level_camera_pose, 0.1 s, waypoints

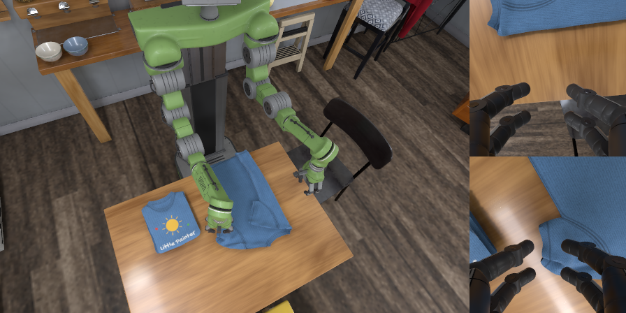R 7 1132 310, 0 100 0, 100 0 -2, 30, tips 18 -23 147, 18 23 146, -18 23 146, -18 -23 147. L 378 1035 470, 5 99 -9, -26 10 96, 40, tips 18 28 147, 18 -28 146, -18 -28 146, -18 28 146. Base. Camera 1205, 6 86 50, 100 -6 0
R502783327500600500600500498030t500500500i500500500m500500500r500500500 L595759367505599491474510596040t500500500i500500500m500500500r500500500 B500500500

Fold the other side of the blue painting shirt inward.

R503789327500600500600500499030t500499500i500499500r500500499 L595759367504599490474510596040 B499500500
